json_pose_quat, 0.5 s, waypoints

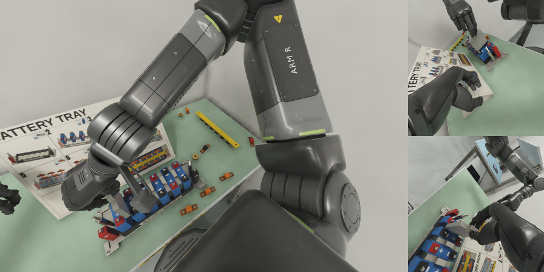R 316 33 180, 26 -3 -96, 10 99 -1, 7, tips 15 33 125, 24 54 126, 6 56 125, -10 43 56, -22 42 51. L 459 238 154, -1 0 -100, 26 97 0, 23, tips 15 -28 124, 24 -66 125, 6 -65 125, -10 -40 66, -21 -39 59. Base. Head -42 45. Camera 85 -53 531, 48 -47 -74, -67 -74 5
{"right": {"position": [0.316, 0.033, 0.180], "rotation": [0.132, 0.051, 0.990, -0.010], "gripper": 0.007, "thumb": [0.015, 0.033, 0.125], "index": [0.024, 0.054, 0.126], "middle": [0.006, 0.056, 0.125], "ring": [-0.010, 0.043, 0.056], "little": [-0.022, 0.042, 0.051]}, "left": {"position": [0.459, 0.238, 0.154], "rotation": [0.003, -0.132, -0.991, 0.001], "gripper": 0.023, "thumb": [0.015, -0.028, 0.124], "index": [0.024, -0.066, 0.125], "middle": [0.006, -0.065, 0.125], "ring": [-0.010, -0.040, 0.066], "little": [-0.021, -0.039, 0.059]}, "base": [0.000, 0.000, 0.000], "head": [-0.732, 0.787]}

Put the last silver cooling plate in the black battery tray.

{"right": {"position": [0.317, 0.033, 0.178], "rotation": [0.146, 0.084, 0.986, -0.004], "gripper": 0.000, "thumb": [0.021, 0.056, 0.116], "index": [0.020, 0.038, 0.119], "middle": [0.005, 0.049, 0.121], "little": [-0.021, 0.042, 0.051]}, "left": {"position": [0.459, 0.238, 0.155], "rotation": [0.002, -0.132, -0.991, 0.000], "gripper": 0.022}, "head": [-0.729, 0.787]}
